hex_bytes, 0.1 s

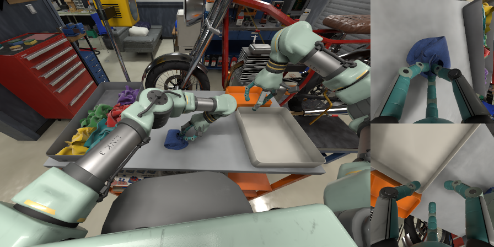R 311 361 424, -1 100 -1, -99 -1 -11, 56, tips 0 -36 147, 31 18 147, -31 18 147. L -12 497 347, -70 71 -8, -69 -71 -17, 3, tips 0 5 148, 10 -7 146, -9 -7 147. Base. Head -7 50. Camera 1420, 0 77 64, 100 0 0

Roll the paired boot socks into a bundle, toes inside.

8008008008008008009AB8008008008008008008008008008047CF7DD8A780C7FED5C800800800800800800800800800800800800800800
